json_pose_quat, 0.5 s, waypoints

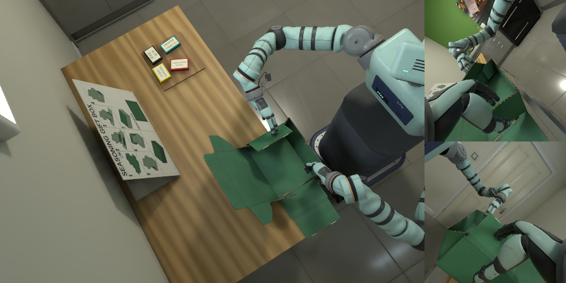R 536 -161 985, 4 40 -92, 10 91 40, 74, tips 13 -4 105, 18 82 105, 4 83 105. L 503 74 959, 14 -6 -99, -6 100 -7, 36, tips 13 -15 104, 18 -63 105, 3 -63 105. Base. Camera 869 200 2190, -10 -33 -94, -86 51 -9
{"right": {"position": [0.536, -0.161, 0.985], "rotation": [0.008, 0.051, 0.978, 0.204], "gripper": 0.074, "thumb": [0.013, -0.004, 0.105], "index": [0.018, 0.082, 0.105], "middle": [0.004, 0.083, 0.105]}, "left": {"position": [0.503, 0.074, 0.959], "rotation": [0.069, -0.032, 0.997, -0.032], "gripper": 0.036, "thumb": [0.013, -0.015, 0.104], "index": [0.018, -0.063, 0.105], "middle": [0.003, -0.063, 0.105]}, "base": [0.000, 0.000, 0.000]}

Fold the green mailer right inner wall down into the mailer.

{"right": {"position": [0.535, -0.162, 0.985], "rotation": [0.012, 0.060, 0.975, 0.213], "gripper": 0.075, "thumb": [0.013, -0.003, 0.105], "index": [0.018, 0.083, 0.106], "middle": [0.004, 0.084, 0.105]}, "left": {"position": [0.506, 0.080, 0.959], "rotation": [0.069, -0.027, 0.997, -0.032], "gripper": 0.027, "thumb": [0.013, -0.019, 0.104], "index": [0.018, -0.059, 0.105], "middle": [0.003, -0.058, 0.105]}}
